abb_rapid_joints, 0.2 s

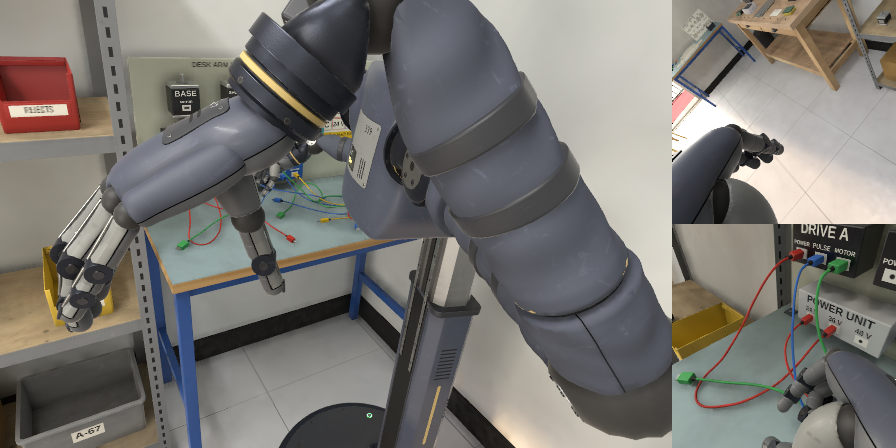R joints -50 20 55 119 75 -49 16, 268 -500 129, 42 44 -80, 73 -69 0, 13, tips 15 27 124, 15 67 125, 6 44 75, -10 40 67, -22 39 60. L joints 4 83 44 112 88 -102 17, 389 470 482, 0 0 -100, -100 0 0, 96, tips 15 12 123, 21 -106 124, 4 -106 125, -13 -107 122, -28 -104 102. Torso joints 795. Base. Camera 360 731 666, -24 -86 -46, -97 22 9
T_ROB_R: MoveAbsJ [-50.3,19.8,54.5,119.2,75.1,-48.7,16.5], vmax, fine, tool0;
T_ROB_R: g_MoveTo 13.5;
T_ROB_R: Set_thumb [14.7,26.8,124.4];
T_ROB_R: Set_index [15.1,66.9,125.3];
T_ROB_R: Set_middle [6.5,43.7,74.6];
T_ROB_R: Set_ring [-9.9,40.0,66.5];
T_ROB_R: Set_little [-21.6,38.7,60.0];
T_ROB_L: MoveAbsJ [4.1,82.6,43.7,111.7,88.1,-102.1,16.9], vmax, fine, tool0;
T_ROB_L: g_MoveTo 96.0;
T_ROB_L: Set_thumb [15.0,12.0,123.1];
T_ROB_L: Set_index [21.1,-105.6,124.2];
T_ROB_L: Set_middle [4.0,-106.2,125.3];
T_ROB_L: Set_ring [-12.6,-106.9,121.5];
T_ROB_L: Set_little [-28.1,-104.4,102.2];
Set_torso [794.6];
Set_base [0.0,0.0,0.0];

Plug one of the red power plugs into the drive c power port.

T_ROB_R: MoveAbsJ [-51.5,21.8,54.9,114.4,87.4,-52.3,1.3], vmax, fine, tool0;
T_ROB_R: g_MoveTo 13.6;
T_ROB_R: Set_thumb [14.5,26.7,124.6];
T_ROB_R: Set_index [14.9,67.0,125.7];
T_ROB_R: Set_middle [6.4,43.6,74.6];
T_ROB_R: Set_ring [-10.0,40.4,65.7];
T_ROB_R: Set_little [-21.4,38.7,59.7];
T_ROB_L: MoveAbsJ [4.1,82.5,43.7,111.8,88.0,-102.1,16.9], vmax, fine, tool0;
Set_base [0.0,-0.1,0.0];
